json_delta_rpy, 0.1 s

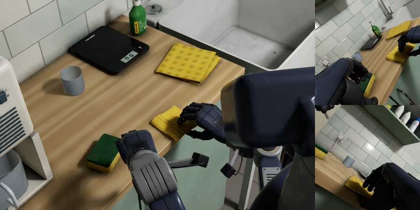R 456 -348 896, 77 0 -63, 63 0 77, 19, tips 15 28 125, 21 63 125, 4 62 125, -13 66 121, -28 63 109. L 428 -145 981, 28 -20 -94, -77 54 -34, 45, tips 15 -17 124, 21 -77 125, 4 -77 125, -12 -77 121, -28 -80 109. Camera -29 312 1785, 47 -53 -70, -78 -63 -4

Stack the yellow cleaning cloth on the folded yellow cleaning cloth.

{"right": {"position": {"x": -0.5, "y": -0.2, "z": 1.1}, "grip": 0.11, "thumb": {"thumb_x": 0.0, "thumb_y": 1.6, "thumb_z": 0.0}, "index": {"index_x": 0.0, "index_y": -1.4, "index_z": 0.0}, "middle": {"middle_x": 0.0, "middle_y": -1.5, "middle_z": 0.0}, "ring": {"ring_x": 0.0, "ring_y": -1.2, "ring_z": 0.0}, "little": {"little_x": -0.1, "little_y": -1.6, "little_z": 0.0}}}
